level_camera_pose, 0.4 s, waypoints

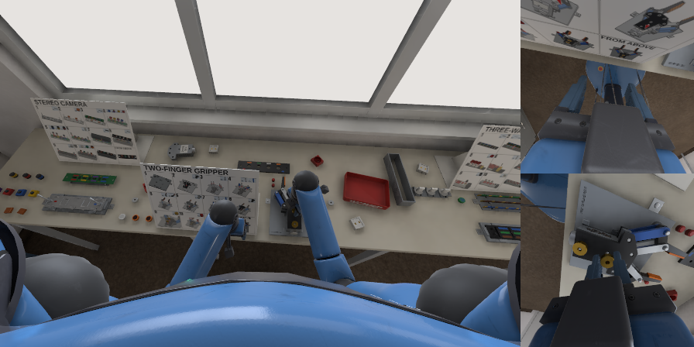R 139 795 311, 0 100 0, -44 0 90, 24. L -101 785 210, 0 100 0, 100 0 -7, 72. Base. Camera 886, 0 86 51, 100 0 0
R535699328500600500456500590024 L475696302500600500600500493072 B500500500

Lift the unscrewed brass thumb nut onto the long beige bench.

R537697363500600500500500600016
